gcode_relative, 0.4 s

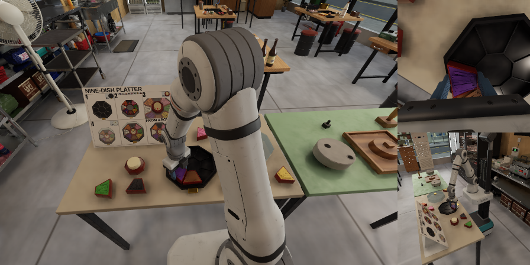R 419 166 845, 0 0 -100, 67 -74 0, 55. Base. Camera 4 139 1486, 70 -10 -70, -14 -99 0

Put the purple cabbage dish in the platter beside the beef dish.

G91 G1 X0.4 Y1.1 Z-1.4 A0.0 B0.0 C0.0 S45.4
